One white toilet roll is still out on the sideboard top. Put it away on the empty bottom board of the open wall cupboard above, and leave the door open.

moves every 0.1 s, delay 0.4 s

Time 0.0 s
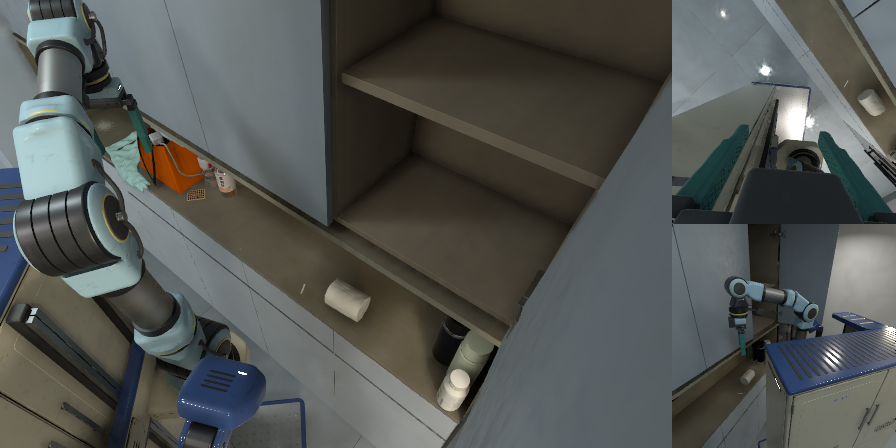C549 R394630413500600500600500510080e419596332

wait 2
R501504500e500504500
R500509500e500509500
R500513499e500514500
R501516499e500518500
R501520500e500521500
R500523500e500522499
R500527499e499522498
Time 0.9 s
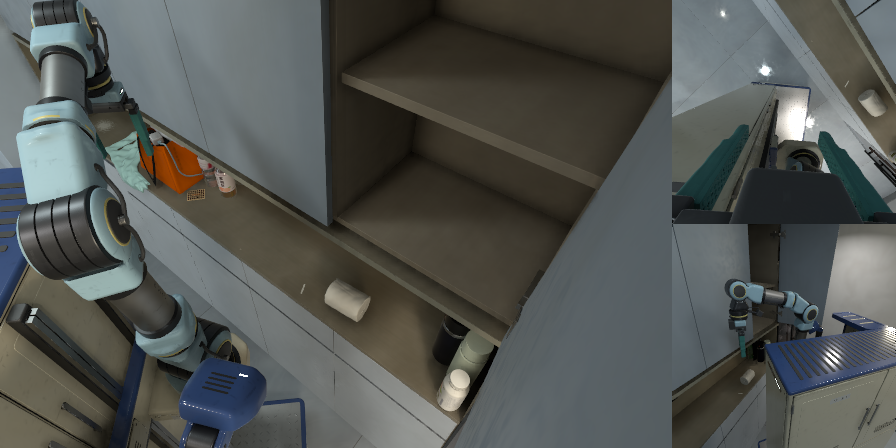C549 R393633413500600500600500510080e419597332

R501524499e500522498
R501522500e500521500
R500519500e500521501
R500521500e500521500
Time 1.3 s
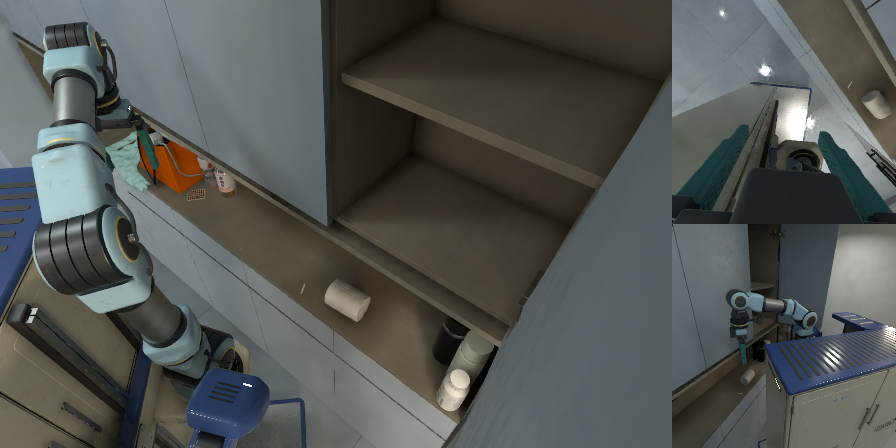C549 R393643413500600500599500510080e419606332

R501520500e500521500
R501521500e500521500
R500519499e500521500
R500521499e500521500
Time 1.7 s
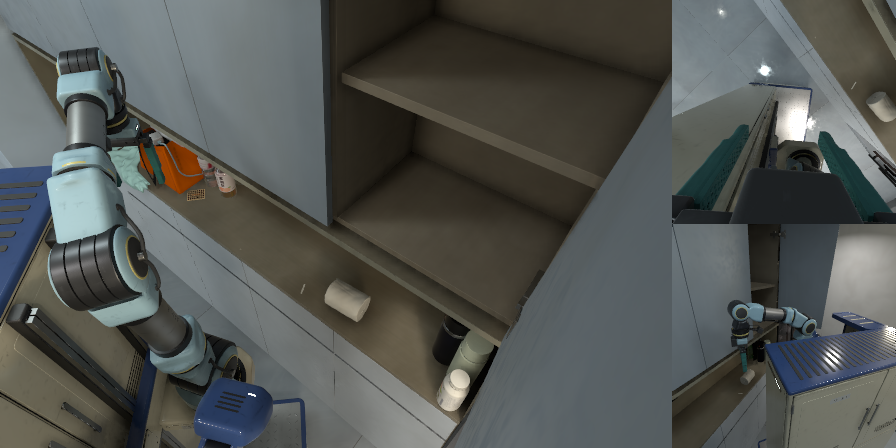C549 R394653413500600500599500510080e419615331

R500520500e500521500
R501519500e500521501
R501520500e500521500
R500520500e500521500
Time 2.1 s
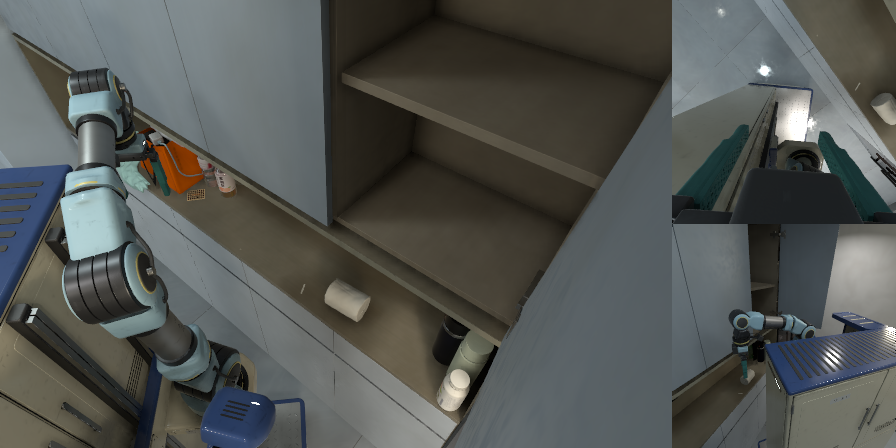C549 R394662413500600500599500510080e419624331

R500521500e500521500
R500521499e500521499
R501520499e500521500
R501519500e500521500
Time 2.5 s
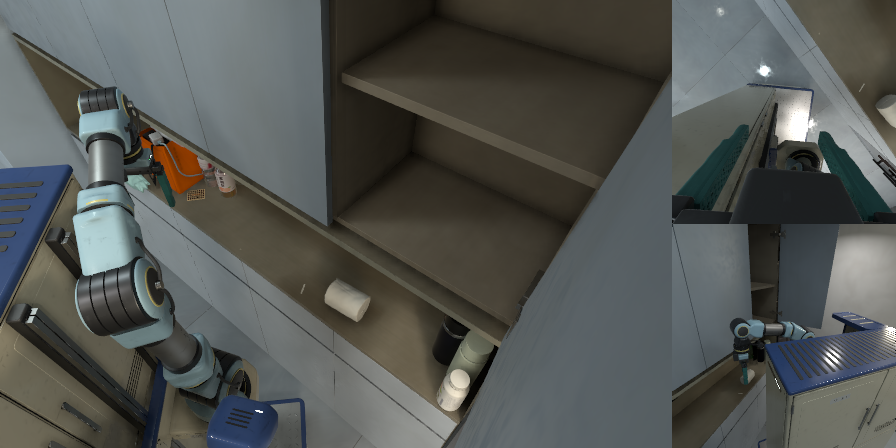C549 R394671413500600500599500510080e419633331

R500520500e500521501
R500521500e500521500
R500520500e500521500
R501521500e500521500
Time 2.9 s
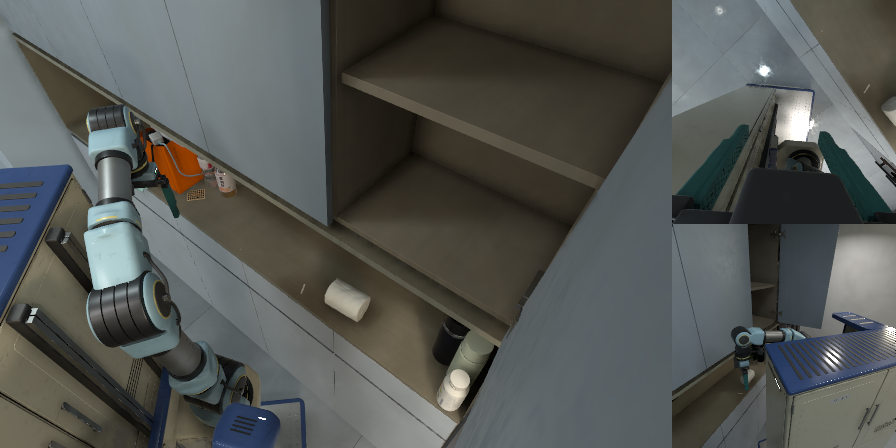C549 R394679413500600500599500510080e419642331

R501520499e500521500
R500520499e500521500
R500520500e500521500
R500518500e500521501
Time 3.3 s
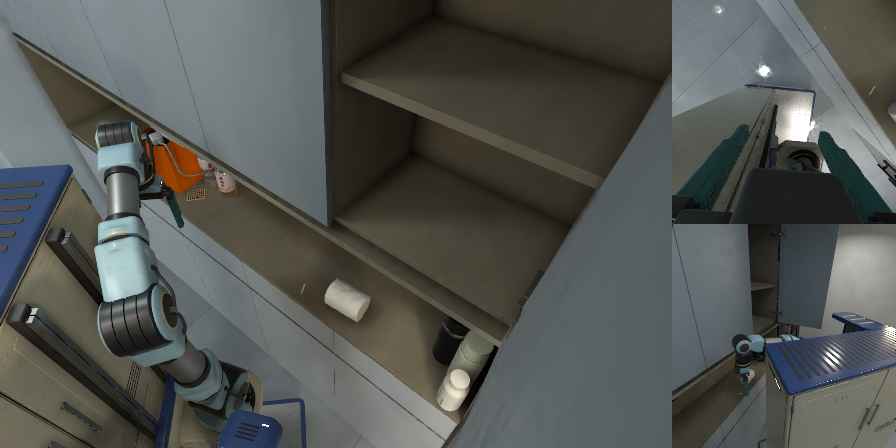C549 R394689413500600500599500510080e419651331

R501515500e501521502
R501510499e501515502
R500506499
hold
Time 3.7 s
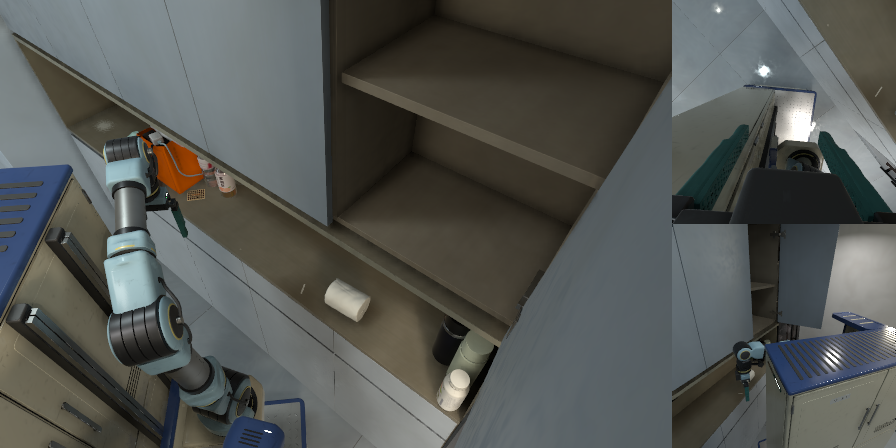C549 R394698413500600500599500510080e419660331

hold
R501500500
hold
hold
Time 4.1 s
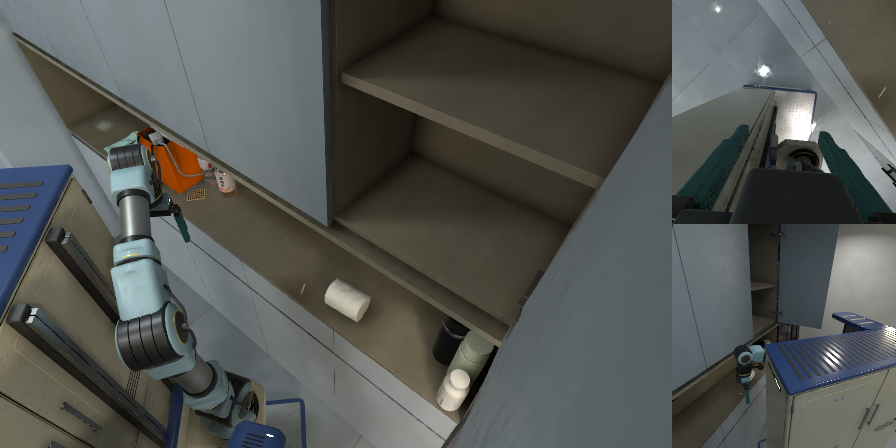C549 R394701413500600500600500510080e419666332

R504502501501503500500
R508505503501506500500
R512508504502509500500
R515510506503511499500
R518512507504514497500
R521514508504516495500
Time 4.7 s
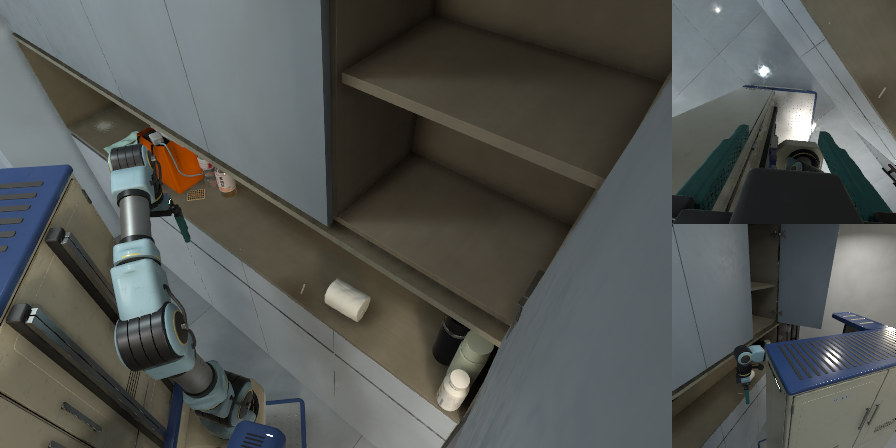C549 R394702413500600500600500508080e419666331

R524516507503517494500
R526517507503516494500
R525516506503516493500
R524515506502516492500
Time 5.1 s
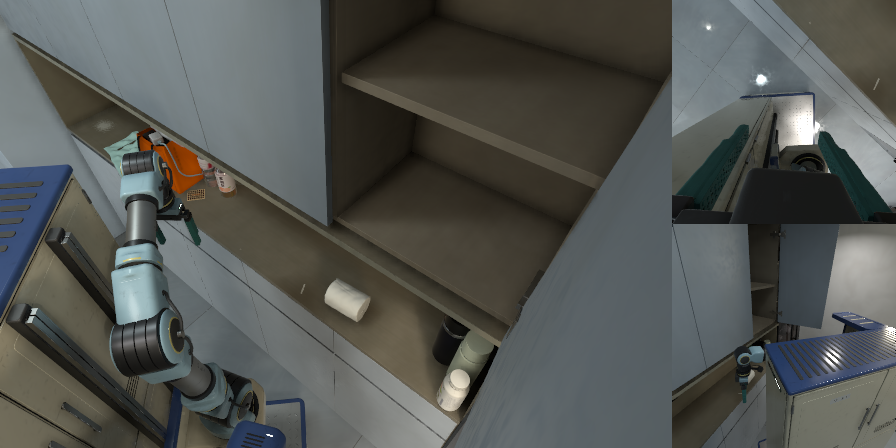C549 R400706416502600504600498492080e418667329

R524514505502516491500
R525514504502516491500
R527514503502516491500
R527515502502516491500
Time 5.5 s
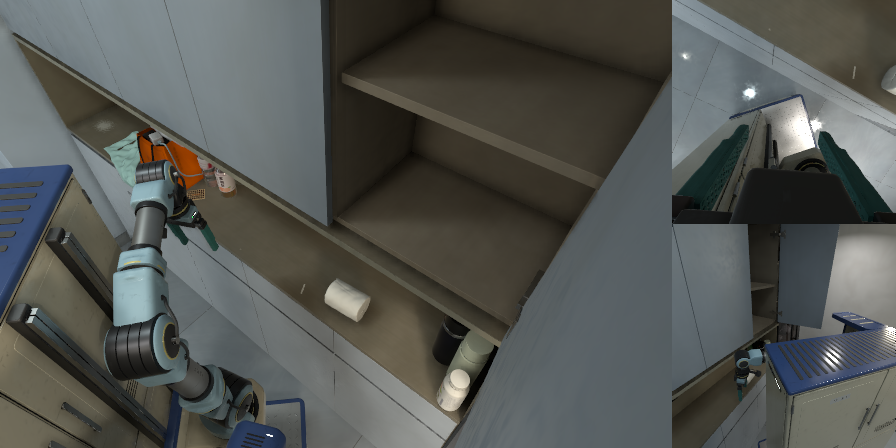C549 R411713419512599506594490468080e416667327

R527515501503515491500
R527515500503515491500
R527515501503515491500
R527515501504515491500
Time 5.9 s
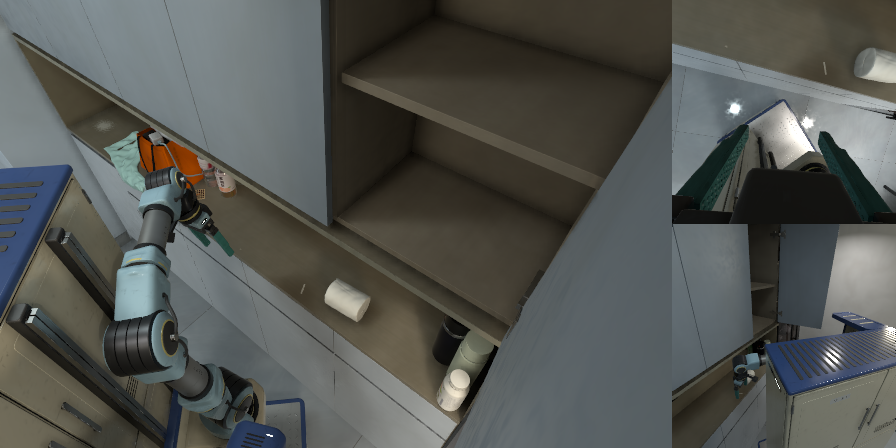C549 R421719420526596504582480446080e415667329

R527515501505515491500
R526515500505515491500
R526514500504515491500
R527514500504515491500
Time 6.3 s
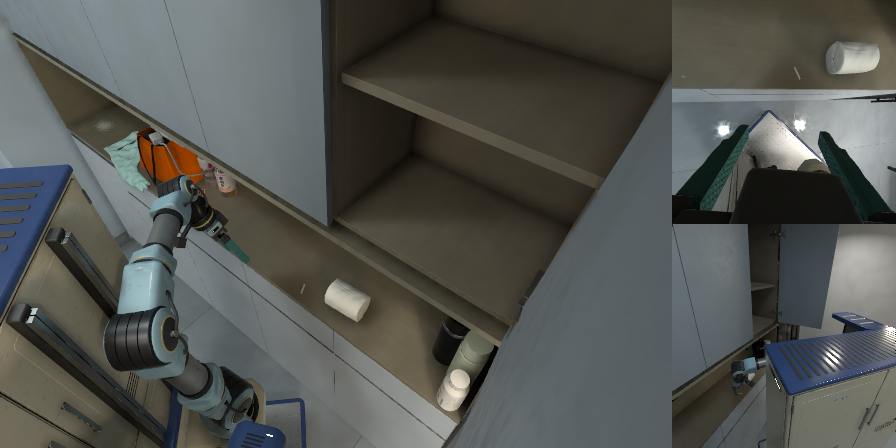C549 R433726421539592500564473428080e415667331

R528513499505515491500
R530512497505515491500
R529511497505515491500
R527511498505515492500
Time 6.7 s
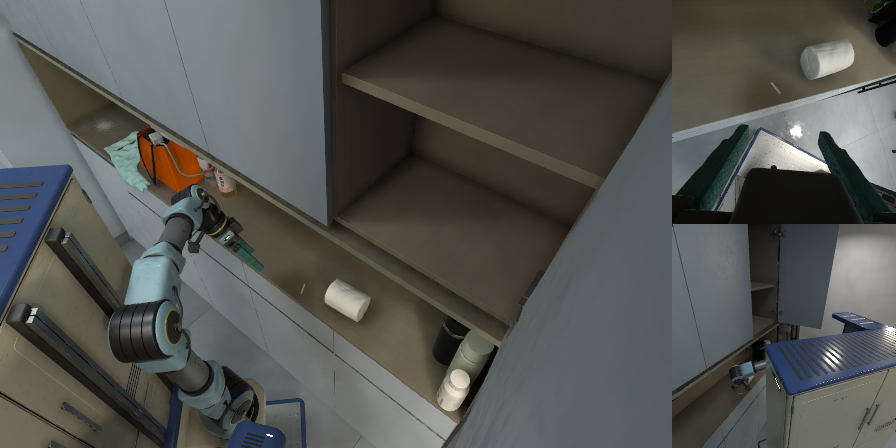C549 R443732421550587497545471416080e416666335

R528511499505515492500
R530511499504516492500
R531511497504516492500
R531510496505515492500
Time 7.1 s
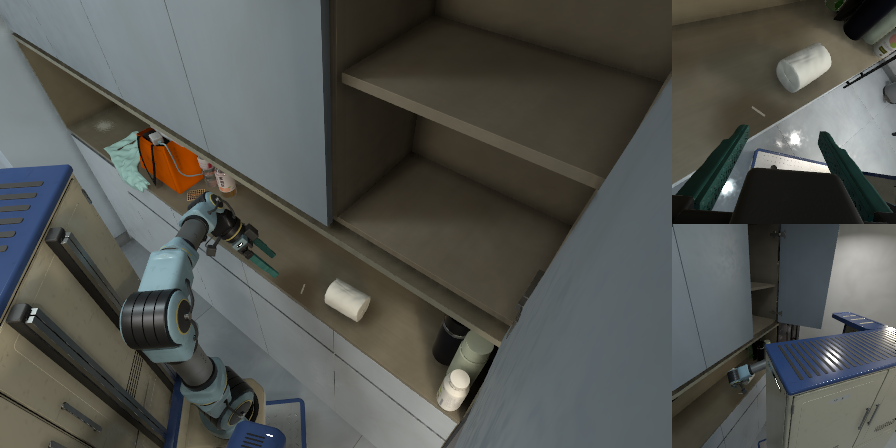C549 R457738421560579489518473405080e419666341

R530510496505515493500
R529510497505516493500
R529510499505516493500
R528510500505515494500
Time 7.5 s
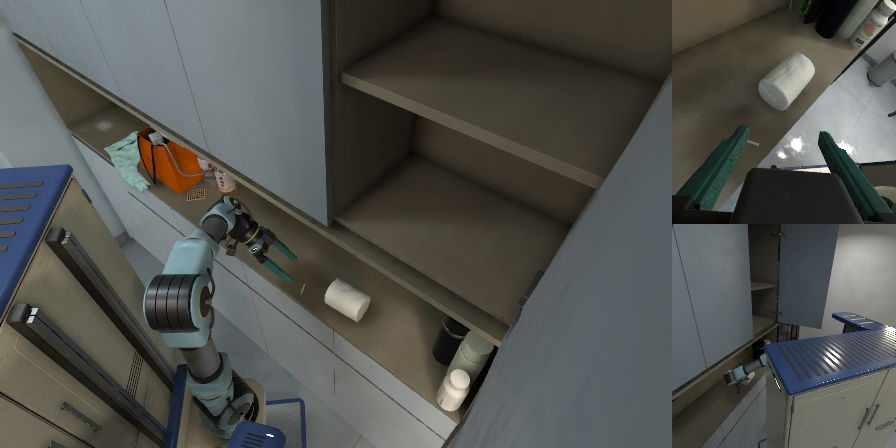C549 R469743420565573479492479403080e427666349

R527508499504514495500
R524507498504512495500
R521506498503510496500
R517504498503509497500
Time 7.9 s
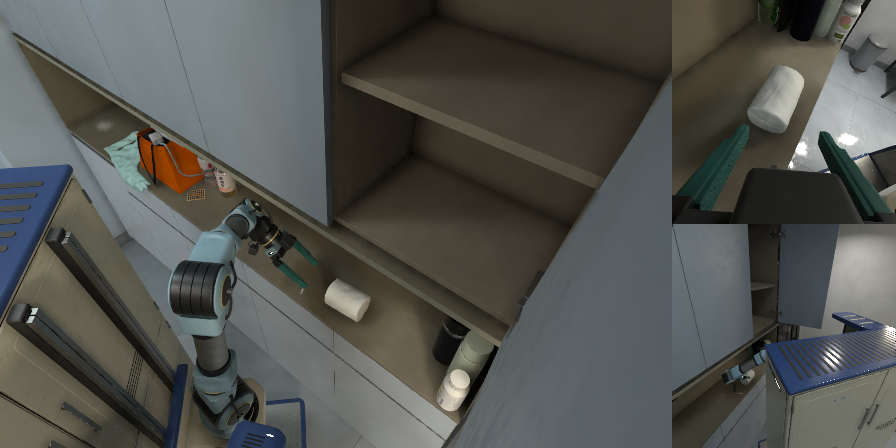C549 R482748419567568469468488406080e435667357

R513503498502507497500
R509502499502505498500e509504504
R505500499
hold
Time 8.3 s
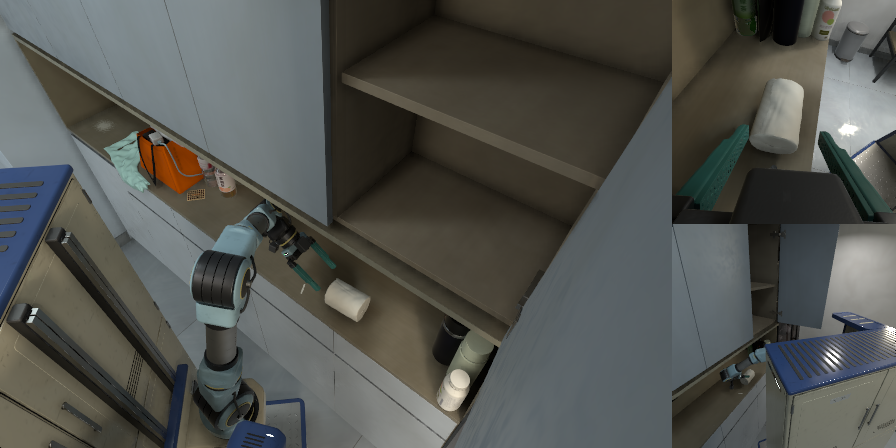C549 R492751419565565460451496413080e443670364

hold
R500500500
R501500499
R507503495
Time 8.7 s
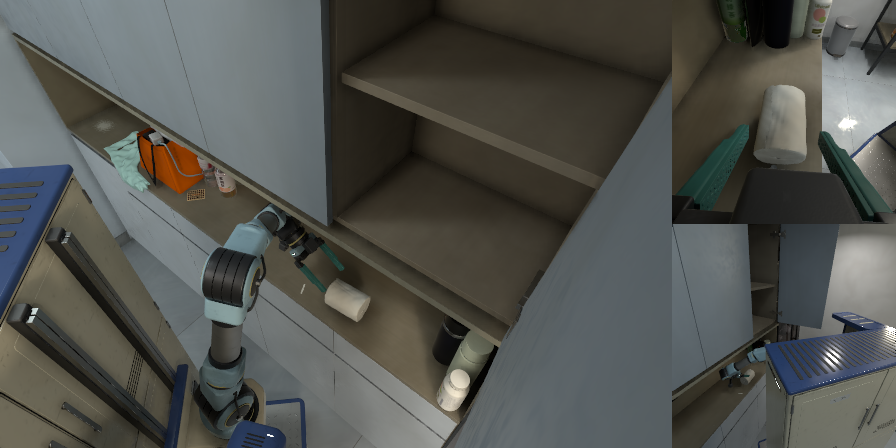C549 R497753418563565457444500417080e446671366

R515506490
R521511486
R523516484
R519520487
R514522491
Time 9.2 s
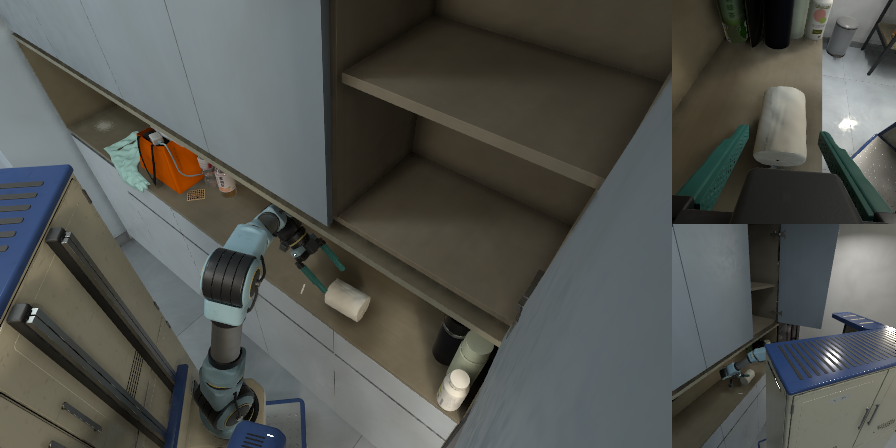C549 R498753417563565457444500417080e446671365

R508520495
R504518497
R502516498
R501516498
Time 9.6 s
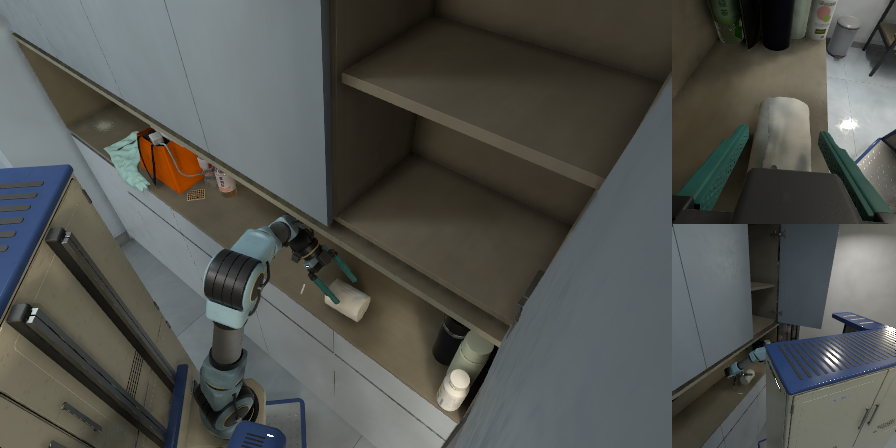C549 R506758412563565457444500417080e449671365

R500513499
R500511500
R500506500
hold
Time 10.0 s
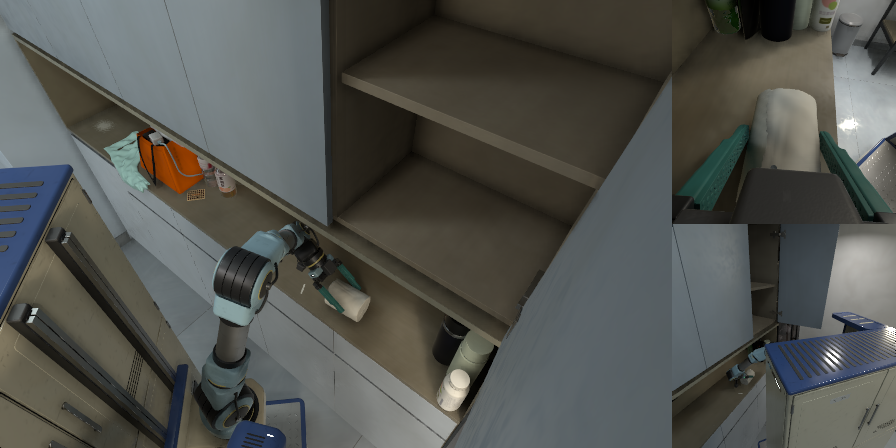C549 R509767410563565457444500417080e452673367

hold
R499499499500500500474
hold
hold
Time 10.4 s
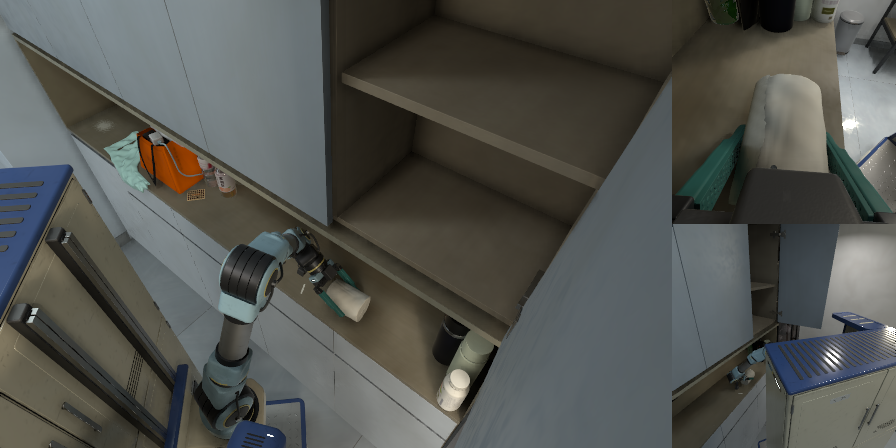C549 R509773410563565457444500417080e454674370

R500500500
hold
hold
R500495499
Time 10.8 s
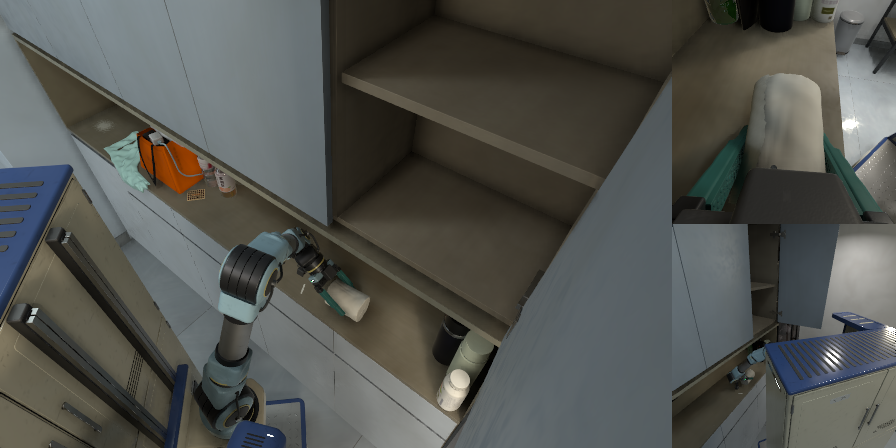C549 R509773410563565457444500417065e454674370

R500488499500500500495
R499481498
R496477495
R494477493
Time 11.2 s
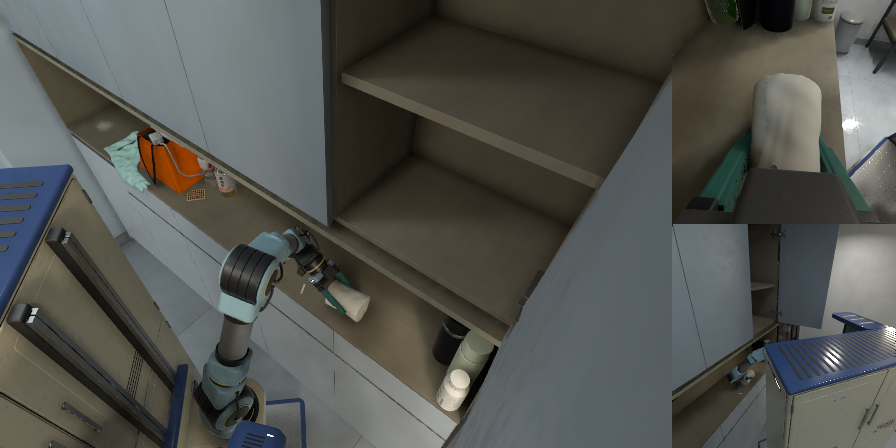C549 R509773410563565457444500417058e454674370

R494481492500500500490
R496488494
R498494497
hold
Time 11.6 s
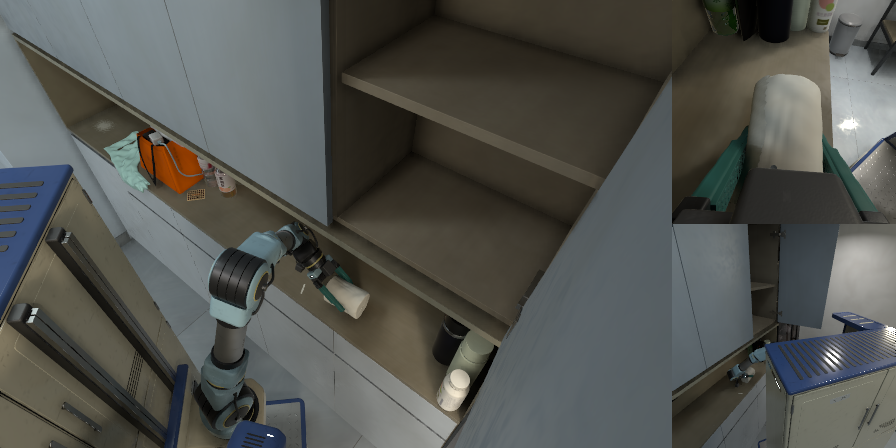C549 R508765408563565457444500417068e450672366

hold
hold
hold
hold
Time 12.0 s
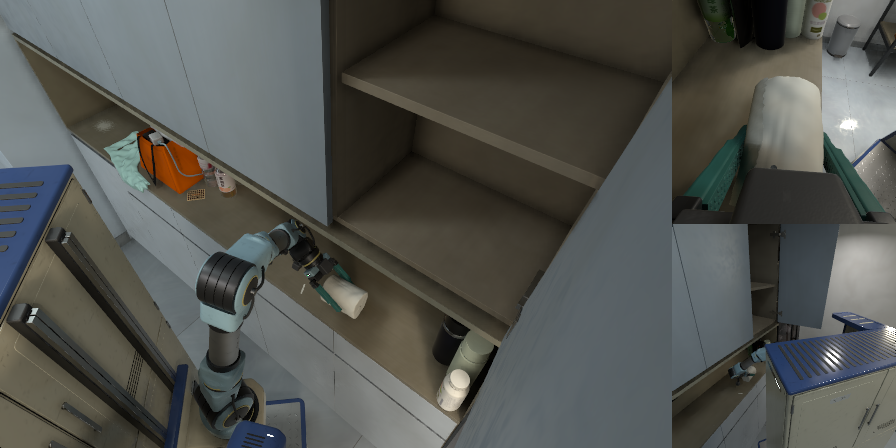C549 R507761406563565457444500417073e446670362

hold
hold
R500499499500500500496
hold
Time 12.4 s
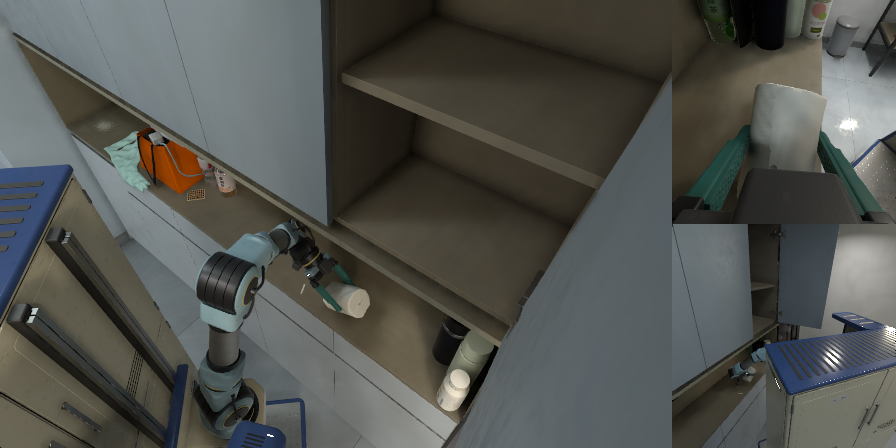C549 R507761406563565457444500417067e446670362

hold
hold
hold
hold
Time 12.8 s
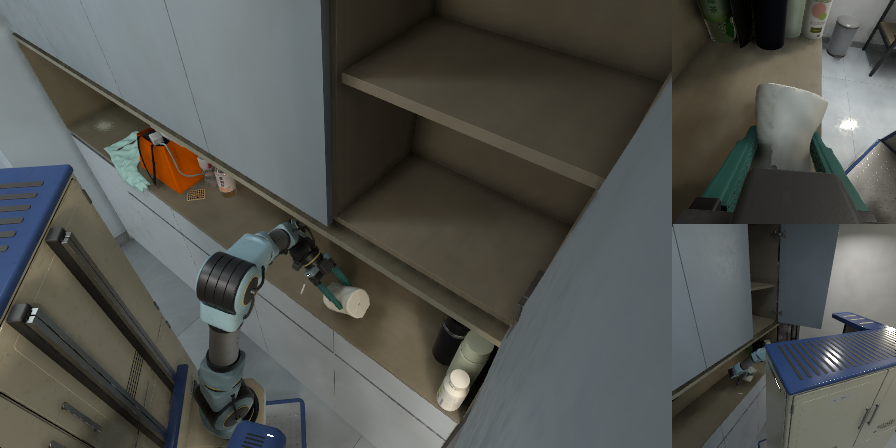C549 R507761406563565457444500417055e446670362

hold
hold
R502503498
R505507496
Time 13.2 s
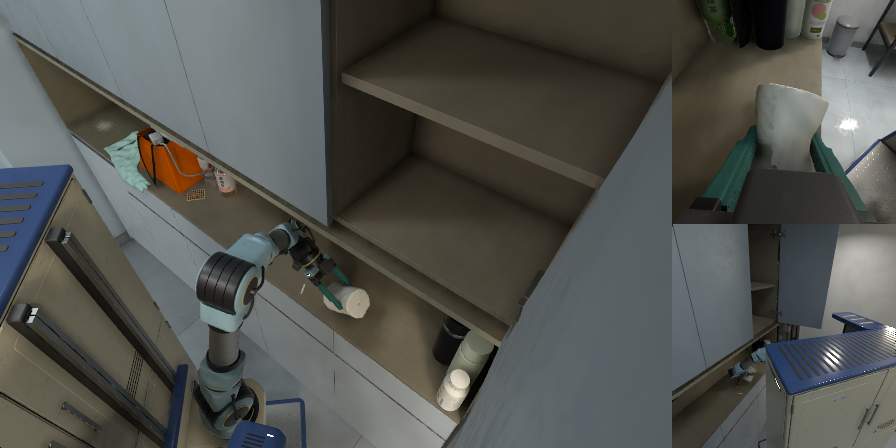C549 R507761406563565457444500417055e446670362

R507509494
R508509493
R510510493e510503501
R511511494
R509510495
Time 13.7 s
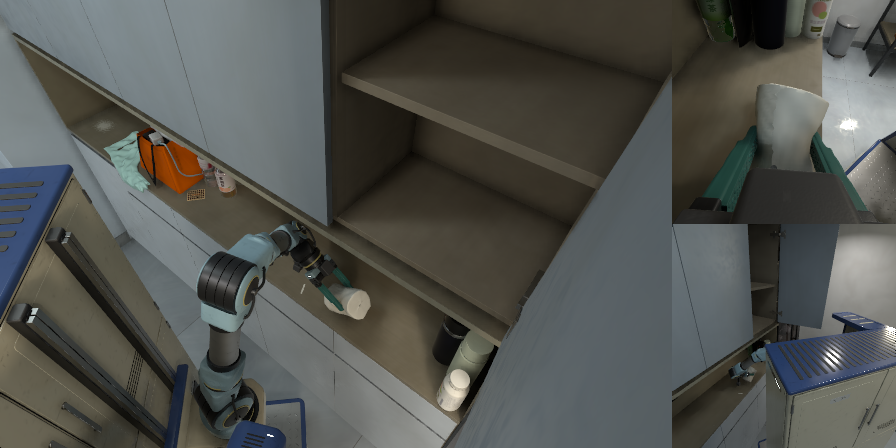C549 R508762406563565457444500417054e446670362

R505507497500500499526
R502504498
hold
hold
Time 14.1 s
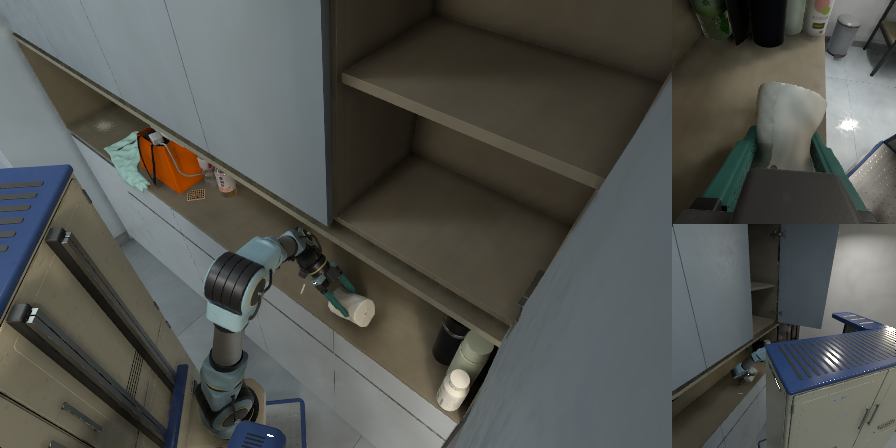C549 R512767403563565457444500417054e450671362

hold
hold
hold
hold
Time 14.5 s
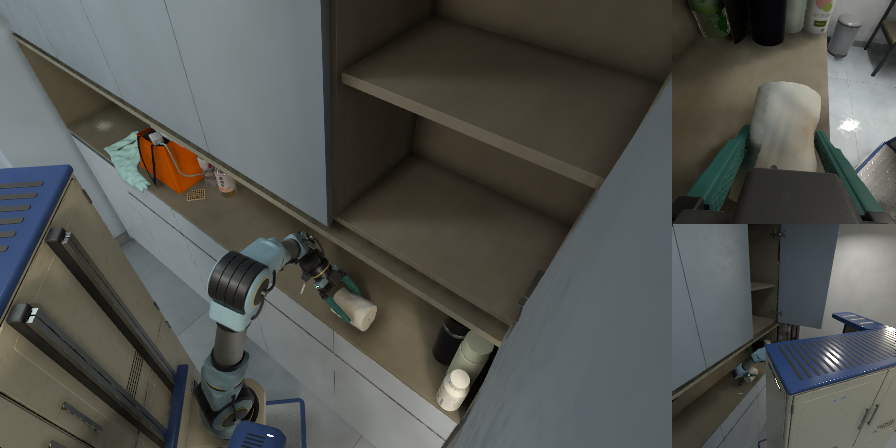C549 R513769402563565457444500417076e451671363

hold
R502504499500501500500
R503508499500502500500
R502509499500503500500
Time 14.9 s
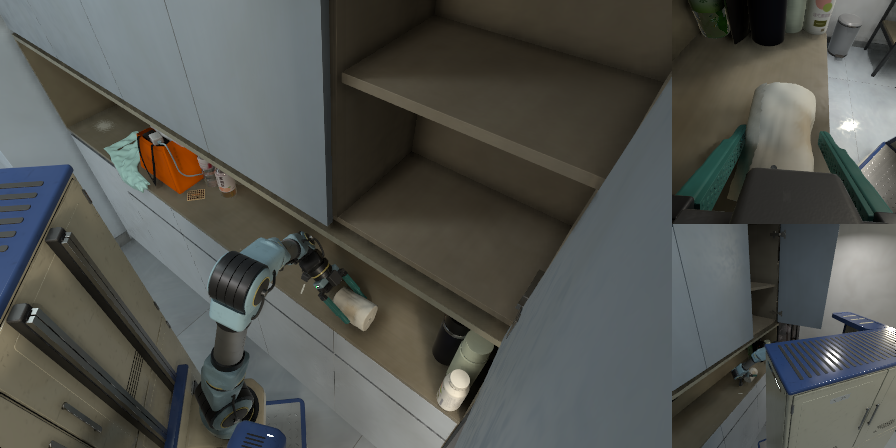C549 R513769402563565457444500417080e451671363

R501507499
R501504499
hold
hold
R500500499499500501474
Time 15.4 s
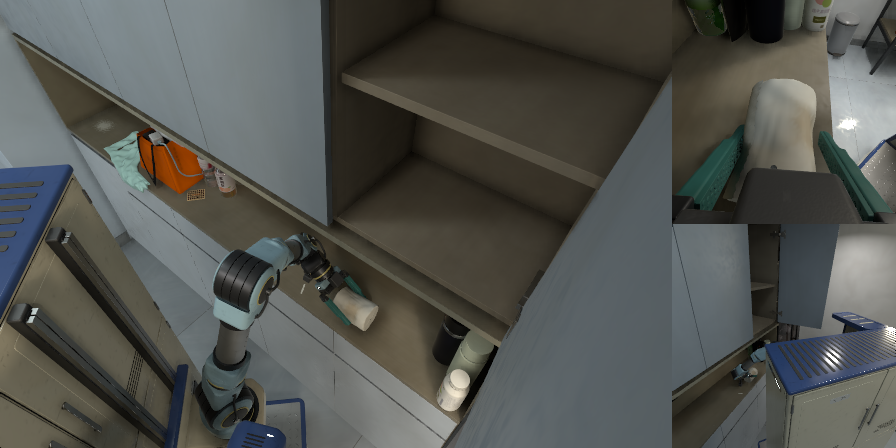C549 R514771402562565456442501419080e453672365

hold
hold
hold
hold
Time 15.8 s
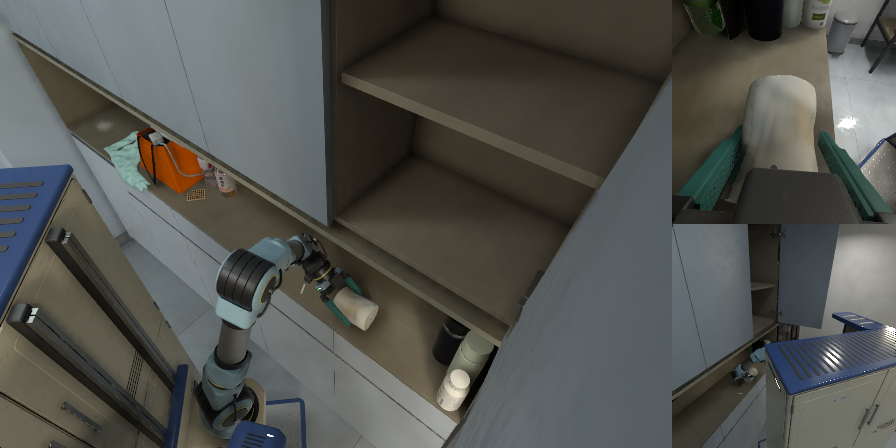C549 R514772402562565455441501419080e454673365

hold
R500497499
R499490499500500500496
R498482498
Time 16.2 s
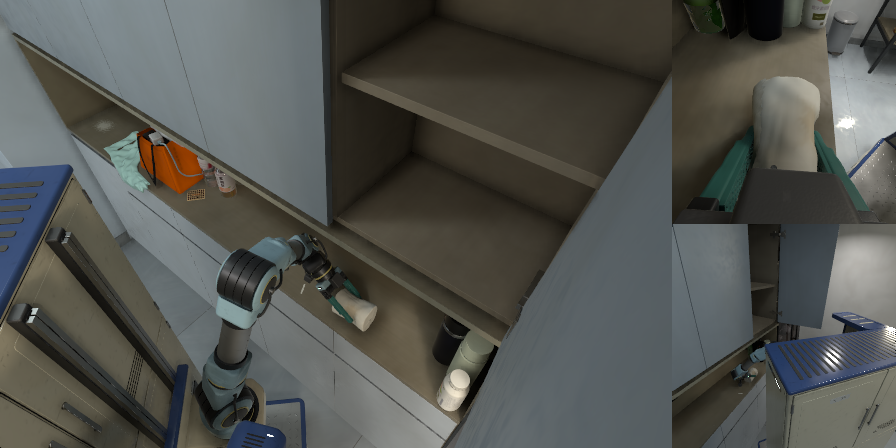C549 R514772402562565455441500419057e454673366

R497477495
R495477493
R494480492
R496486494500500500496
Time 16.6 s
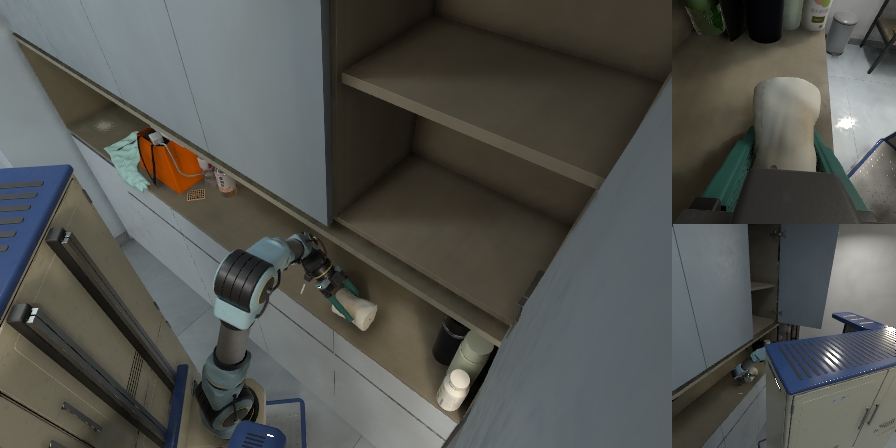C549 R514771402561565455441500419055e453672365

R498493497500501500509
hold
R500499500500500500500
hold
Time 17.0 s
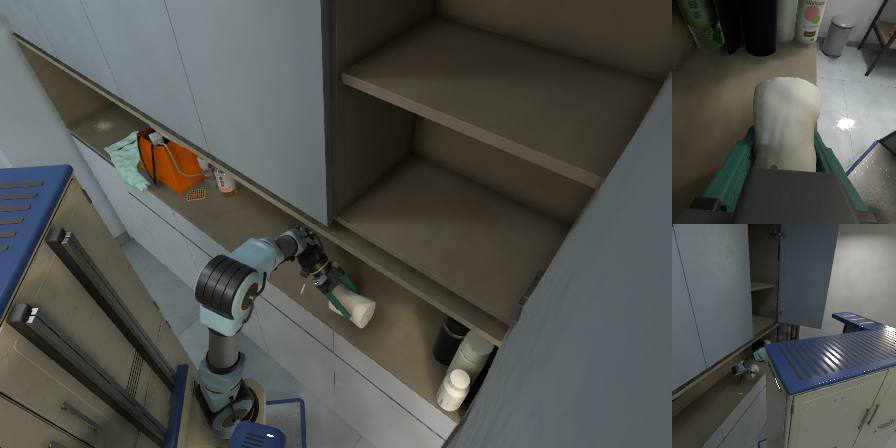C549 R512761399562565455441500419053e446669359

hold
hold
hold
hold
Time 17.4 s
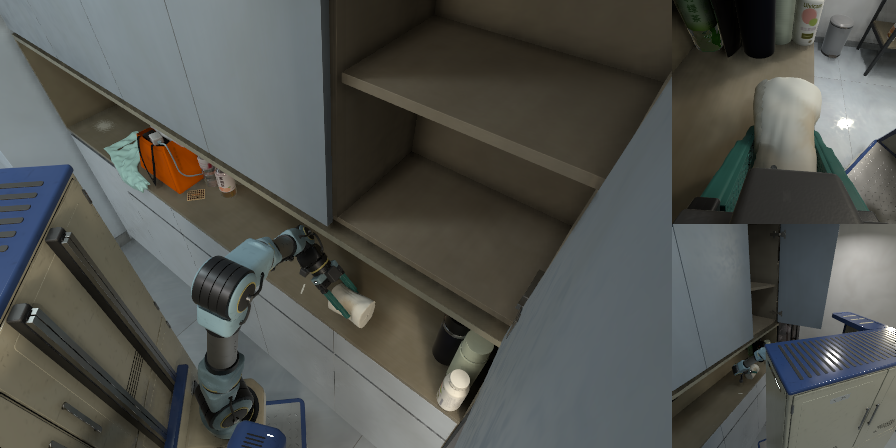C549 R512760399561565455441500419056e445669358

hold
R502497493500499500492
R504494484501498501500
R507491474501497502500
R510489468501497502500
R499500501500500500500
hold
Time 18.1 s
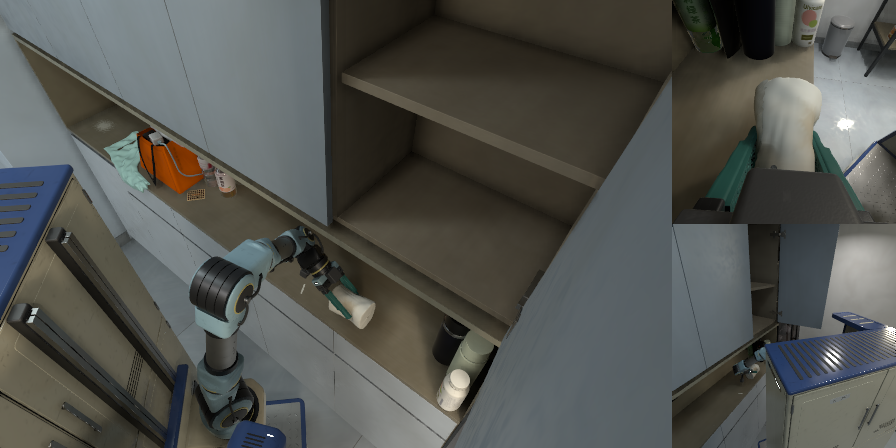C549 R512760398561565455441500419051e444669357

R497503511499501499503
hold
R500500500500500500495
R499499500
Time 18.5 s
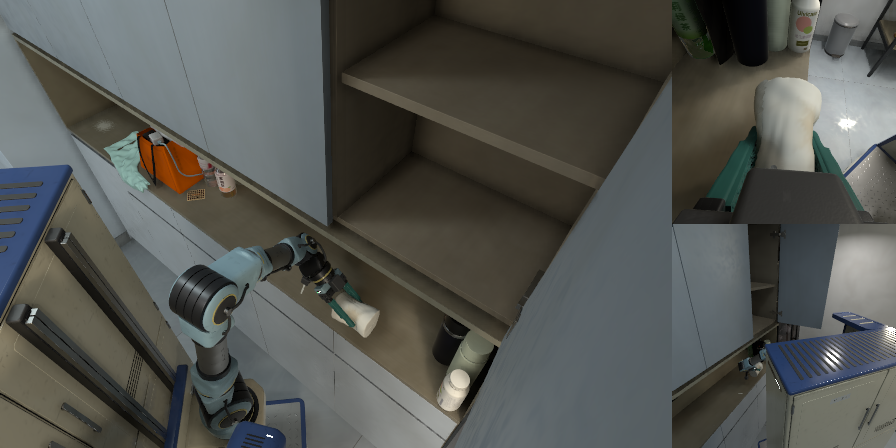C549 R514758390561567458444500417051e437667351

R499499500500500500492
R500499500
hold
R500499500500500500493
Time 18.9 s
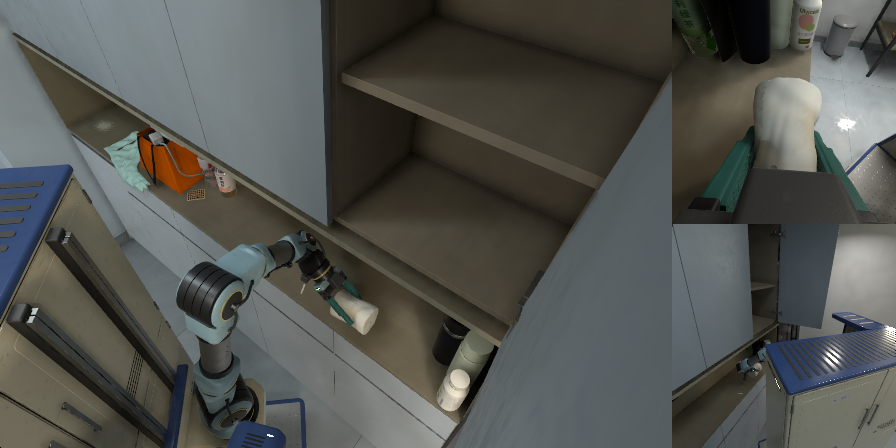C549 R513759393561566457443500418053e440668353

hold
hold
hold
R503496492500499501500
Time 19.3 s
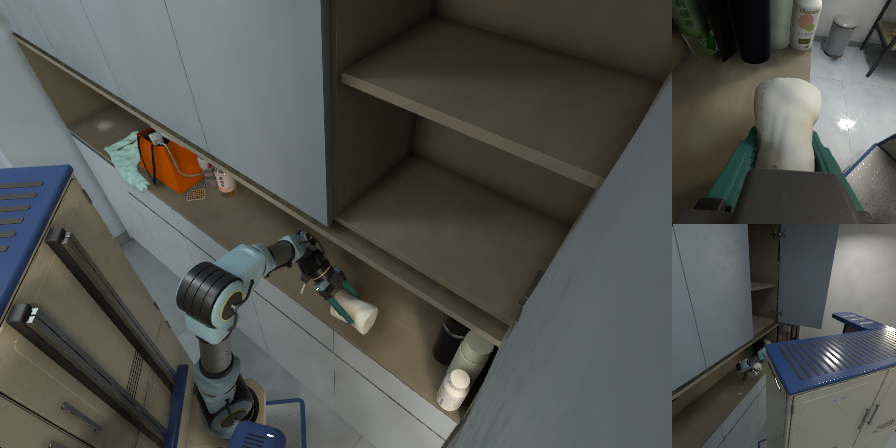C549 R513759393561566457443500418048e440668353

R505493483501498501508
R508490474501497502500
R510487468501496502500
R513485461502496503500
R517483456502496504500
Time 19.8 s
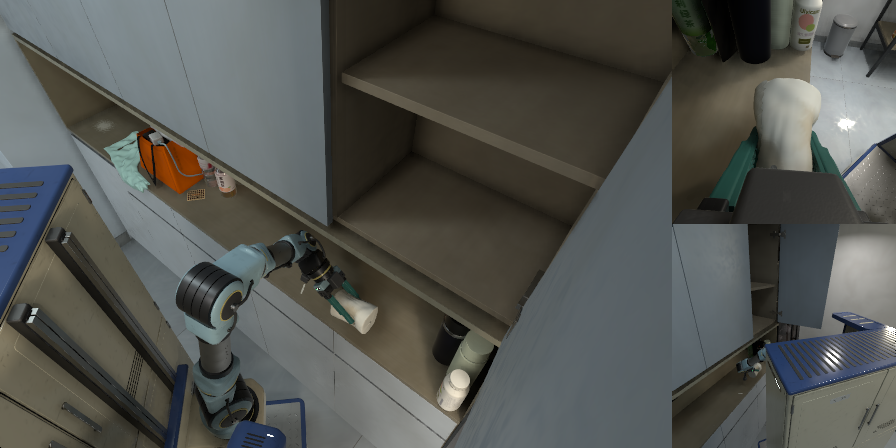C549 R513758393561566457443500418047e439667353

R521481454502495504500
R522481455502495504500
R521478458501496504500
R519474460501496504500
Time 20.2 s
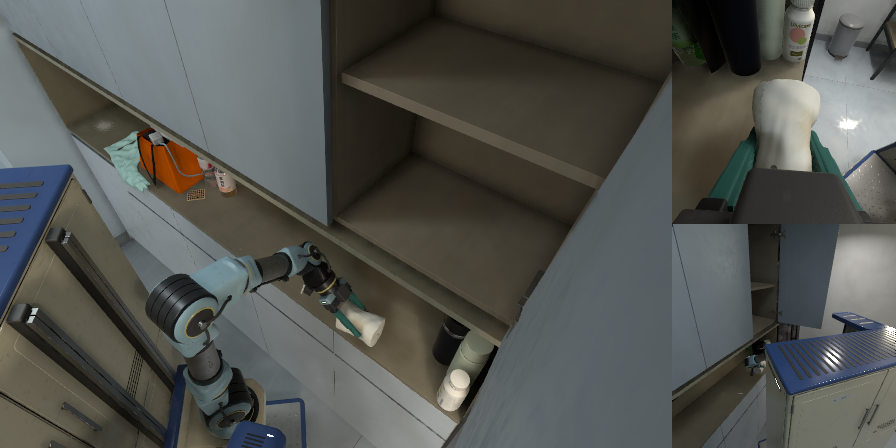C549 R518753379561570462448500415049e427666344

R519471460501496503500
R519468461500496503500
R515462465499496503500
R510456471499497503500
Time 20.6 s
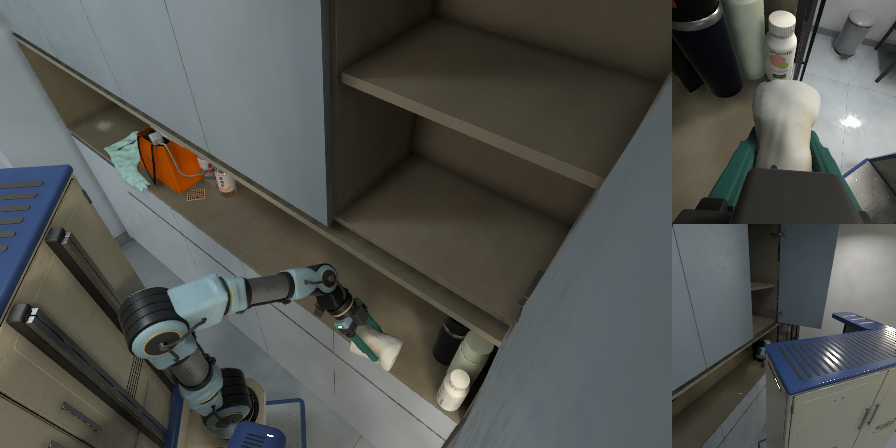C549 R527745360559574468454499411049e417667338

R507451476499497503500
R505449479498496503500
R503447482498496502500
R501447486498496501500
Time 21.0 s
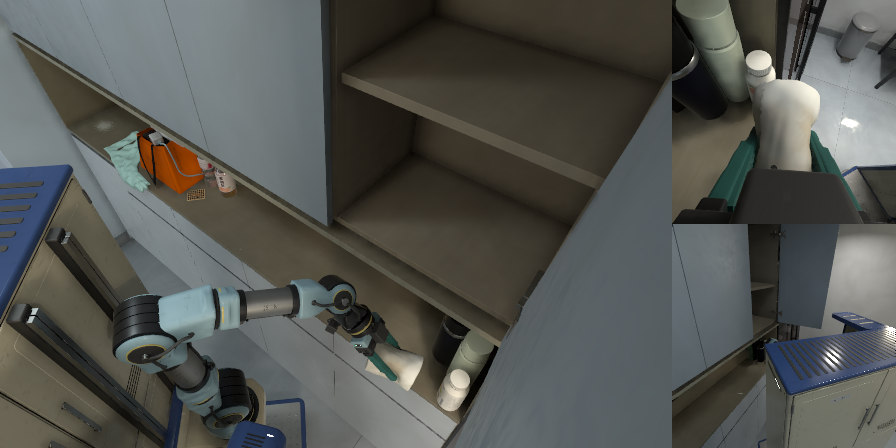C549 R534734345557578472459498409049e414667335

R500447489498495500500
R499446491498494500500
R498445495498494500500
R498444499499493499500
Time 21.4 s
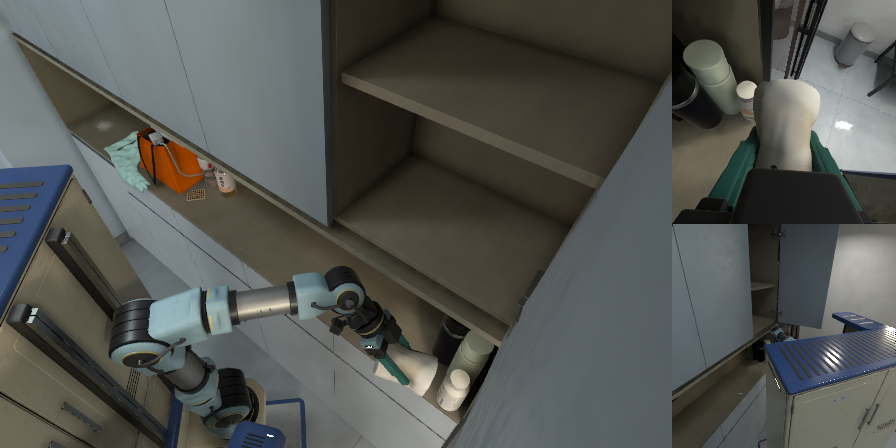C549 R537710335555580474465494407049e414667333

R498443504499490497500
R499444507500488496500
R499448515501486495500
R499453523501484495500
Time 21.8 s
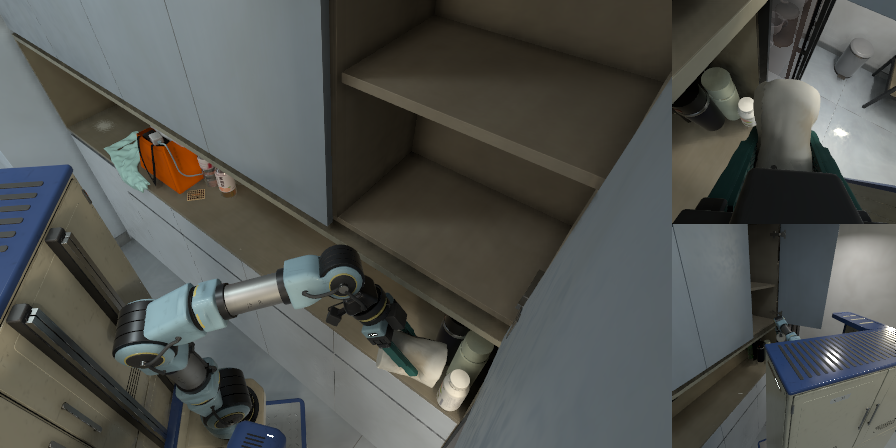C549 R536687331556579477473492404049e417667333

R502461531502483495500
R507468536503483495500
R512476540503483496500
R515482543503482497500
